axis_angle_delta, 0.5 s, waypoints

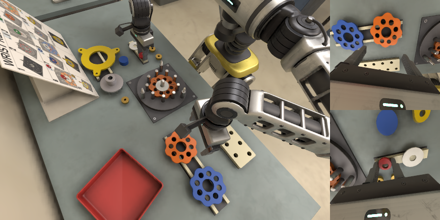R 348 -133 30, 0 0 -100, 12 -99 0, 35. L 354 313 116, 0 0 -100, -24 -97 0, 99. Base. Camera 547 384 566, -27 -37 -89, -89 45 8

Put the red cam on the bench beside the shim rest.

right position: 0.0 0.0 0.0; rotation: -0.71 0.07 -0.70 0.1; gripper: 5.0
left position: 0.0 0.0 0.0
base: 0.0 0.0 0.0
